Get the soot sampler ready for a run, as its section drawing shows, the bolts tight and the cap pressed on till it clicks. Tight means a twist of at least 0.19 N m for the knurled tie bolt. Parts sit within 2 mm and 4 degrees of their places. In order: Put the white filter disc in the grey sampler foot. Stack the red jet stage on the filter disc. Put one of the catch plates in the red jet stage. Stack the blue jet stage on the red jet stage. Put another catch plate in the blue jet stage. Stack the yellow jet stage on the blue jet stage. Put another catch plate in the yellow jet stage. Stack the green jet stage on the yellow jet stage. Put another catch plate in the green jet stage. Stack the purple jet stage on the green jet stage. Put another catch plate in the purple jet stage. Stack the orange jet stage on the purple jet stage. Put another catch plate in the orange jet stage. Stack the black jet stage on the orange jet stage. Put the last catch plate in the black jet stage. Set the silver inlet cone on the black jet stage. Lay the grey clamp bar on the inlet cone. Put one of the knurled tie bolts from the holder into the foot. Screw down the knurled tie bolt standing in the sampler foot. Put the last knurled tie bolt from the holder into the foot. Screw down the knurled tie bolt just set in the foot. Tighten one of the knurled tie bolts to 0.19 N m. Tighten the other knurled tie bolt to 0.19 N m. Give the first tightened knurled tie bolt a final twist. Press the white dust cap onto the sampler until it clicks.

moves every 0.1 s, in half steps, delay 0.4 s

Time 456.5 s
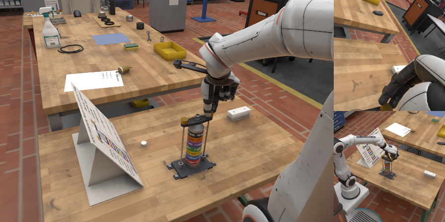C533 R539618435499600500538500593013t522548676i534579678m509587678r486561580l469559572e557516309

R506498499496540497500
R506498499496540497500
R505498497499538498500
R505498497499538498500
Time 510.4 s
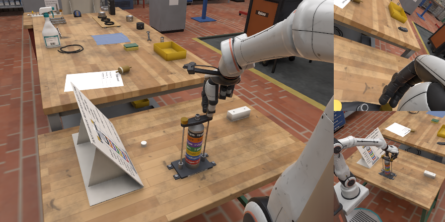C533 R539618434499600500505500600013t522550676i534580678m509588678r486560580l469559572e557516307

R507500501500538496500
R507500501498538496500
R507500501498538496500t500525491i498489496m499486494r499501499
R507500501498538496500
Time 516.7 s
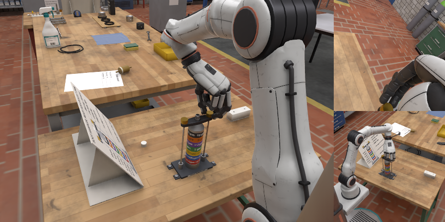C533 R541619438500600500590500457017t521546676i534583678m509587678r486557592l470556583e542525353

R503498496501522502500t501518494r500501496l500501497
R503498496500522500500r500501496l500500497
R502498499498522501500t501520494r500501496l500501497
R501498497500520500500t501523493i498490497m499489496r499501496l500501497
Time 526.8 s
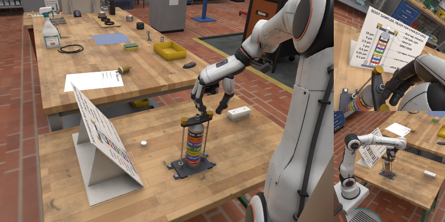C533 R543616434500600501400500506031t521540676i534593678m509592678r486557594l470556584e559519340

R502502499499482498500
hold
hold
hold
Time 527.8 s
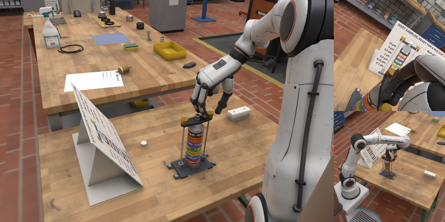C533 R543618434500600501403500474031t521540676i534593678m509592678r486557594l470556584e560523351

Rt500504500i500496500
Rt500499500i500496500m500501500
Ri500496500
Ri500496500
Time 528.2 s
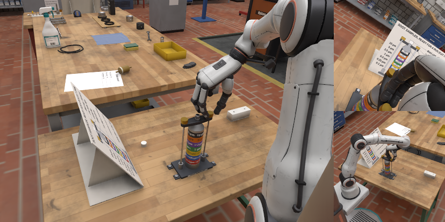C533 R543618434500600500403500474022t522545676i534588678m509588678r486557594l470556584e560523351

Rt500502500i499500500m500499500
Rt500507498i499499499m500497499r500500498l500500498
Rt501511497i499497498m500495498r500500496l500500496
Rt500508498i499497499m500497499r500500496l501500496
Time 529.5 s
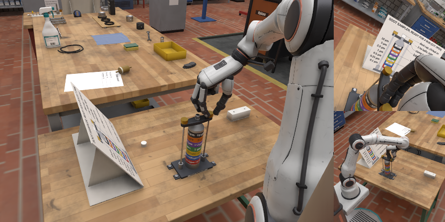C533 R543618434500600500400500490016t521548676i533583678m509589677r486558586l470557577e560521347

R499498498503538501500
R499498498502538499500
R497500499502536499500i499495499r500502499
R498500501503536501500
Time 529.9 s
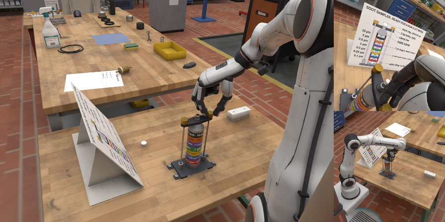C533 R542618433500600499402501519015t521549676i534582677m508588677r486559581l470559573e559519339

R500498500503538501500
R500498500502536499500
R497500499502536499500
R499500498502536499500
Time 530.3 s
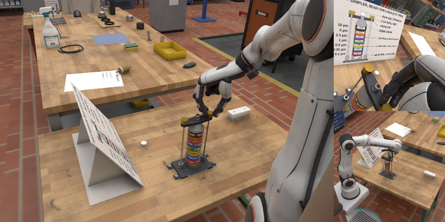C533 R542618433500600499411501546015t521549676i534582677m509588677r486560580l469559572e558517330

R500500500502538499500
R500500500502538499500
R500500500502536499500
R500500500502536499500
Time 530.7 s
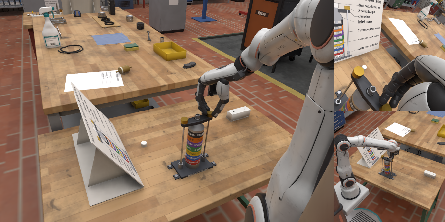C533 R541618433500600499428500569014t521549676i534582677m509588677r486561579l469559572e556516321

R500500500502538499500
R500500500501538497500
R500500500499538498500
R500500500500538500500
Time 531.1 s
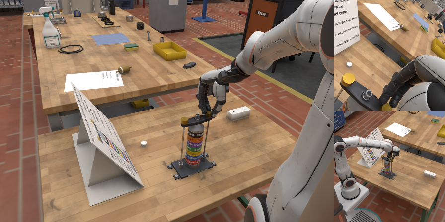C533 R540618433500600499450500587014t521549676i534582677m509588677r486561579l469559572e555516314

R502502499502536499500
R502502499502536499500
R500500500499536498500
R502500499499536498500
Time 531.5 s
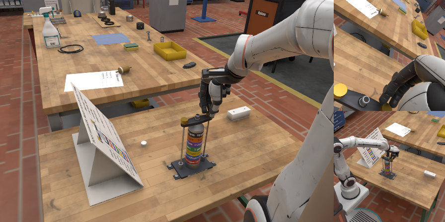C533 R539618434500600499477501597014t521549676i534582677m509588677r486561579l469559572e556516308

R503502501499538498500
R503502501500538500500
R503500501500538500500
R503500501499538498500
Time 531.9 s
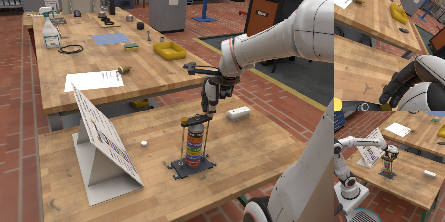C533 R539618434500600500504500600014t521550676i534582677m509588677r486561579l469559572e557516306

R503502501499538498500t501508498i499496499
R503502501499538498500t500503499i499499499m500498499r500499501l500499502
R504502500499538498500r500498503l501499503
R504502500499538498500r500498504l501498504
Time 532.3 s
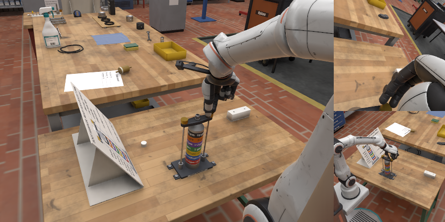C533 R539618435499600500532500595013t522550676i534582678m509588677r486561579l469559572e557516309

R502502499497538499500i500499500r500499504l501499503
R502504499497538499500m500499500l501499502
R502504499498538501500l500500502
R503504501498536501500r500500501
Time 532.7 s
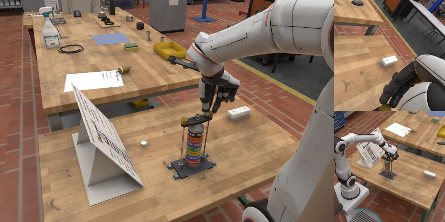C533 R539618435500600501557500582014t522549676i533582677m509587677r486560581l469558574e556516314

R503504501497538499500
R502504499497538499500
R502504499497538499500
R504504498498538501500
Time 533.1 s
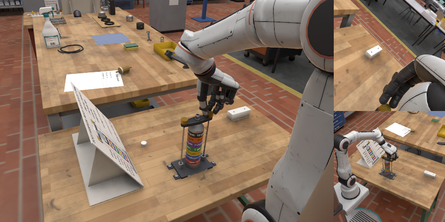C533 R539617436500600501578500563014t521549676i534582677m509587677r486559585l470557577e553516321

R504504498498538501500
R504504498498538501500
R502504499497538499500
R502504499496538500500
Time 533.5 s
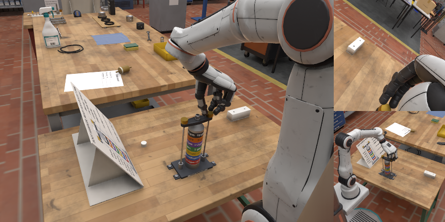C533 R539617437500600501592499538014t521549676i534581677m509587677r486559586l469557578e550517329

R504504498496538502500
R504504498498538501500
R504504498498538501500t502505499l501500500
R504504498498538501500
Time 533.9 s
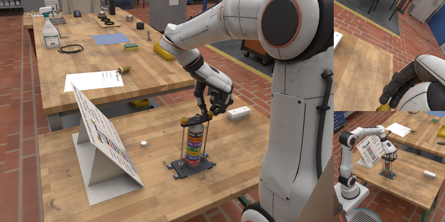C533 R539617437501600501599499511014t521549676i534581677m509587677r486559586l469557578e546519337

R504504498498538501500
R504504498498532501500
R504504498497524504500
R503504496497516504500
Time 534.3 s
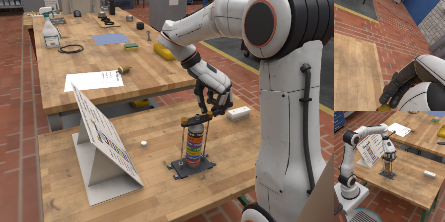C533 R540618438501600501598499482014t521549676i534581677m509586677r486559586l469557578e544522346

hold
hold
Rt502504499
Rt500501500
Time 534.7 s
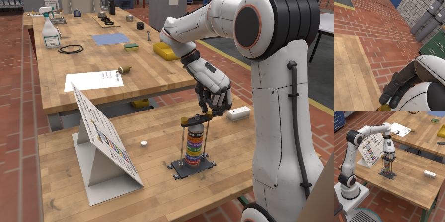C533 R541618438500600500591500459014t521549676i534581677m509586677r486559586l470557578e542524352

Rt500499500i500501500m500501500
Rt500498500i500502500m500502500
Rt500498500i500503500m500503500
R501502497t500498500i500503500m500503500
Rt500495500i500508500m500505500r500499502l500499501
Rt501494500i500509501m500503501r500500503l500498503
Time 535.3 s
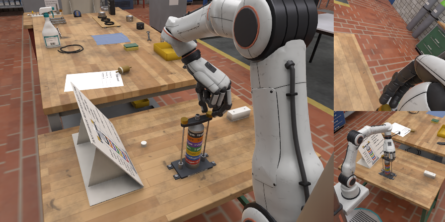C533 R541618438500600500590500456015t521547676i534581677m509587677r486559586l470557578e542525353

Ri500507501r500500503l501498504
Rt501498500r500500503
Rr499500503l500500503
Rr499500503l500500502
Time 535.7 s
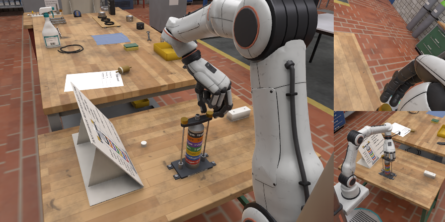C533 R541618438500600500590500456025t520543676i534588677m509592677r486559587l470557578e542525353

Rr500499502l500500502
Rr500499502
hold
Rr500499502
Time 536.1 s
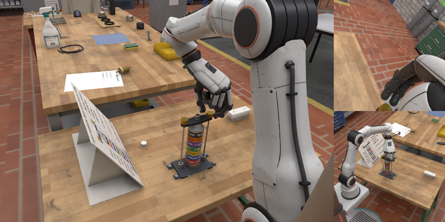C533 R541618438499600499590500456031t521540676i534592678m509592678r486559591l470555583e542525353

R501502497r500499501
R502504499
R502504499l500500501
R502504499
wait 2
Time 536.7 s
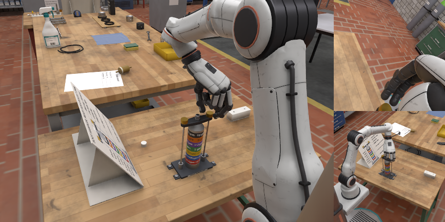C533 R541619438499600499590500457031t521540676i534592678m509592678r486557594l470555584e542525353

hold
Rt500503500i500497500m500497500
Rt500504500i500495500m500496500
Rt500504500m500496500
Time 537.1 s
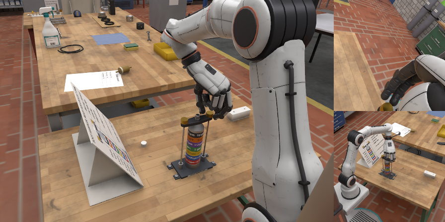C533 R541619438499600499590500457031t521540676i534592678m509592678r486557594l470555585e542525353

Rt500504500i500495500m500495500
Rt500503500i500495500m500495500
Rt500503500i500495500m501500500
Rt500499500i500495500m500501500
Ri500499500m500499499
Rt500510497i499496498m499493497r500500498l501501498
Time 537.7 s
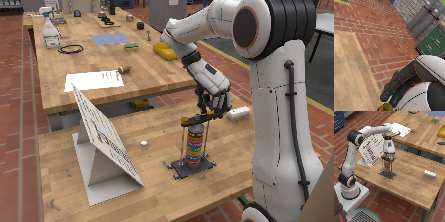C533 R541619438499600499590500457022t522544676i534587678m509588678r486557594l470555585e542525353

Rt501516496i498493497m500490497r500500496l501501496
Rt501512497i499494498m500493498r500500496
Rt501514496i499493498m500492497r500500496l501501496
Rt501516495i499492497m499490496r500500496l501501496
Rt501518495i498492497r500501496
